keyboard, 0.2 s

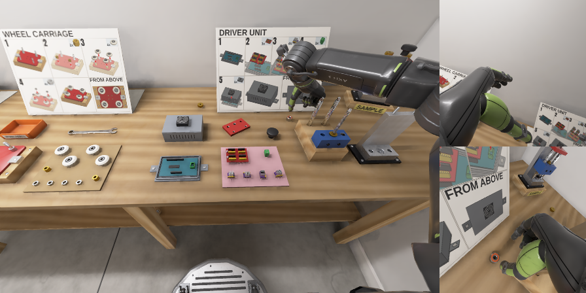R 291 365 526, -4 99 13, 95 -1 31, 29, tips 15 16 124, 15 77 125, 6 44 75, -10 40 66, -21 39 60. L -206 -29 290, 61 41 67, 56 37 -74, 96, tips 15 12 123, 21 -106 124, 4 -106 125, -13 -107 122, -28 -104 102. Base. Head -2 48. Camera 436, 0 75 67, 100 0 0

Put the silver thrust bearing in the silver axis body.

R> a14 s2 q4
